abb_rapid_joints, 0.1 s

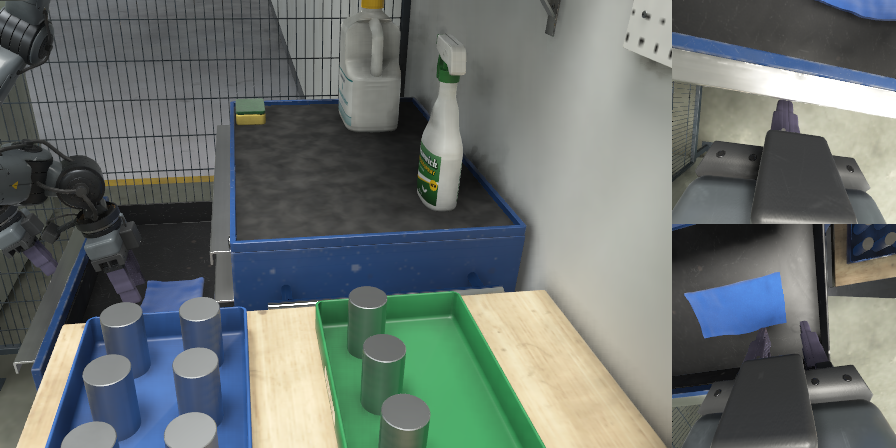R joints -21 20 -67 103 56 -58 15, 135 -61 821, 25 0 -97, 0 -100 0, 45. L joints -22 25 -101 67 68 -29 58, -73 171 729, 47 0 -88, 0 -100 0, 0. Torso joints 609. Camera 337 -972 1430, 14 87 -48, 99 -15 2
T_ROB_R: MoveAbsJ [-21.4,19.9,-67.5,102.7,55.7,-57.9,15.1], vmax, fine, tool0;
T_ROB_R: g_MoveTo 44.6;
T_ROB_L: MoveAbsJ [-22.5,25.3,-101.1,66.9,67.7,-28.8,57.7], vmax, fine, tool0;
T_ROB_L: g_MoveTo 0.0;
Set_torso [608.6];

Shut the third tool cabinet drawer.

T_ROB_R: MoveAbsJ [-21.3,19.9,-67.4,102.8,55.7,-58.0,15.0], vmax, fine, tool0;
T_ROB_L: MoveAbsJ [-20.6,26.4,-101.2,69.1,66.9,-29.9,57.3], vmax, fine, tool0;
T_ROB_L: g_MoveTo 0.3;
